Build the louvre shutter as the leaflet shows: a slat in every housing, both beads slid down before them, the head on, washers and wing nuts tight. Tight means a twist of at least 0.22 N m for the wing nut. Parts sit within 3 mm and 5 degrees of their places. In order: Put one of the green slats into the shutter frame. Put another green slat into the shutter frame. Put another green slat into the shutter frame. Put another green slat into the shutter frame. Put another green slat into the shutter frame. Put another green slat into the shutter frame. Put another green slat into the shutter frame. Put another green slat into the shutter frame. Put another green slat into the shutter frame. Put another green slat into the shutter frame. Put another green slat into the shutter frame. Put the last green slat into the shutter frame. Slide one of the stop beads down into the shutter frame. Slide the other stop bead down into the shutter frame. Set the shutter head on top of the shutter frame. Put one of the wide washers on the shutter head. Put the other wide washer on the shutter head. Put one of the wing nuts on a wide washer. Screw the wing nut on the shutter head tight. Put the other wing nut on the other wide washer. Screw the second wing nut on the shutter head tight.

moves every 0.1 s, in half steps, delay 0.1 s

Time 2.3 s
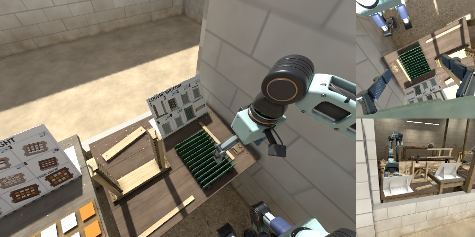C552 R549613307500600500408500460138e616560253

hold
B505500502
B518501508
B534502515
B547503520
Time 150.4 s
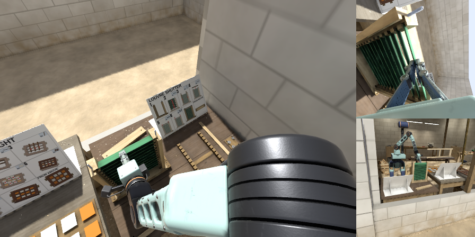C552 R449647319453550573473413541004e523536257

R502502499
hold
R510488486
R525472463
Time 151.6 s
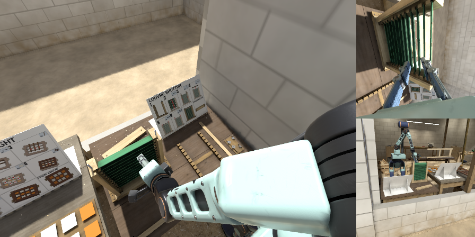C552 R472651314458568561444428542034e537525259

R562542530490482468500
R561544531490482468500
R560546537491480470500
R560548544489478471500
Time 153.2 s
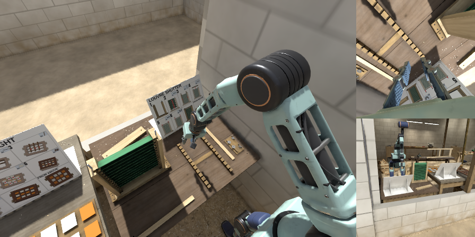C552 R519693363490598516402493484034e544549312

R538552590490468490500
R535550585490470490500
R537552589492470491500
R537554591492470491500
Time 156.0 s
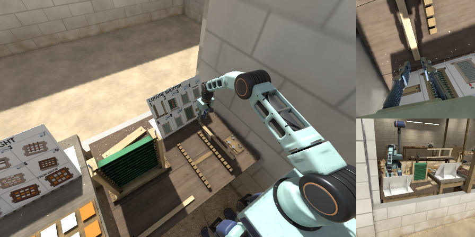C552 R547719423500600500416500446034e566592360

R496512501
R490526502500498500500
R487532502
R490526502500498500500
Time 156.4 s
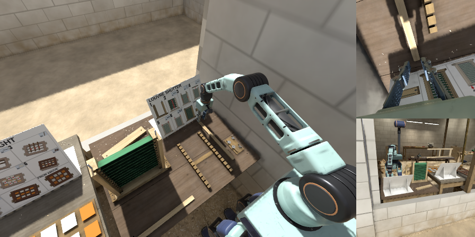C552 R546722424500600500416500445034e566595360

R496528501500498500500
R498530501
R500528500
R500524500
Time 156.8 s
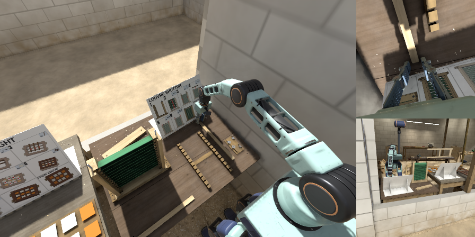C552 R545728424500600500417500444034e565602360

hold
R502506499
hold
R500500500500500500490
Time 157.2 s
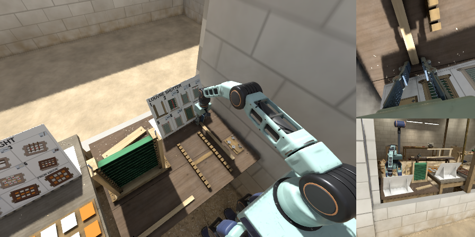C552 R545731424500600500417500444034e565605360

R500500500500500500466
hold
R500500500
R500496500
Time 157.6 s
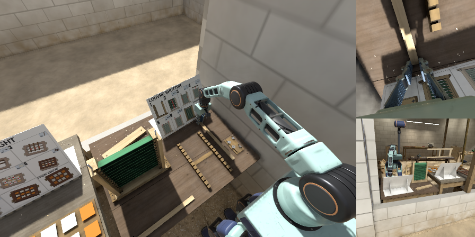C552 R545731424500600500417500444021e565605360

R500476500
R498452501
R498440501
R500446500
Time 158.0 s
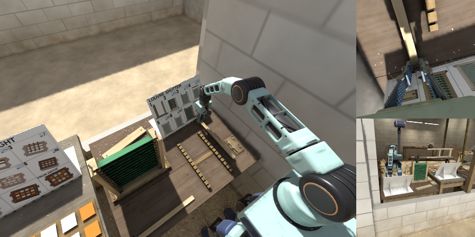C552 R545724424500600501417500444021e565599360

R500468500
R502490499
hold
hold
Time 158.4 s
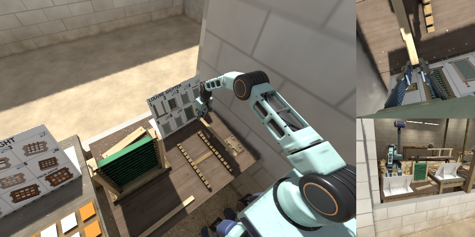C552 R545718424500600500417500444021e565593359

R500500500
Re513502505
Re534504513
R498500501e544506514
R498498501e541508513
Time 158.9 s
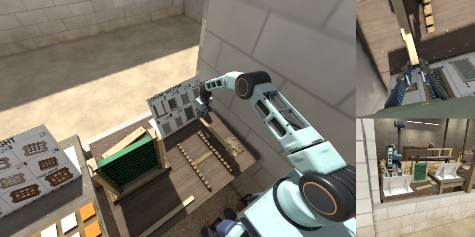C552 R545718424500600500417500444021e569593361

Re542510512
R498498501e544514511
Re543518509
R498500501e540522509
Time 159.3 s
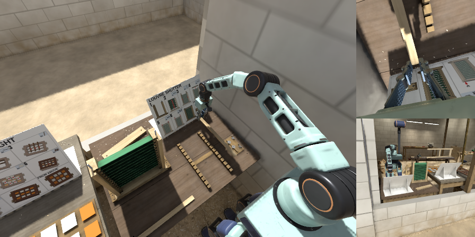C552 R545718424501600500417500444021e578595363

Re541520506
Re541524506
R498498501501500502500
Re545532505
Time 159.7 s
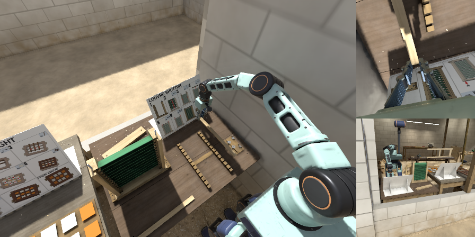C552 R545718424500600500417500444021e584598364

Re575566506
Re560566502
Re535548498
R498486497504500502500e534522500
